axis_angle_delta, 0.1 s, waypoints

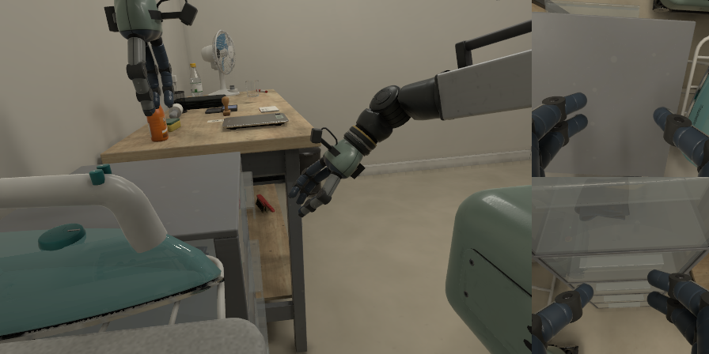R 550 326 818, -1 71 -71, 100 1 0, 50, tips 0 -34 145, 12 33 147, -12 33 147. L 489 558 1043, 0 0 -100, -100 0 0, 62, tips 0 40 145, 12 -39 146, -12 -39 147. Camera -23 417 1092, 94 -4 -35, -7 -99 -8

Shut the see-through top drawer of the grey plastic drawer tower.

done
